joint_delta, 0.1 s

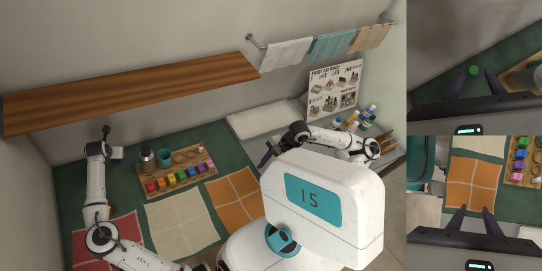R joints 112 66 -85 128 -63 92 -22, 325 -207 911, 1 21 -98, 100 -4 0, 50. L joints 96 42 -96 56 -79 62 -12, 704 323 835, 45 -21 -87, -42 -91 1, 61. Torso joints 205. Base. Camera 39 354 1792, 50 -37 -79, -47 -88 12

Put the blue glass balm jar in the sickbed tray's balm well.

R500500500500501500500500 L474480503469500477483496
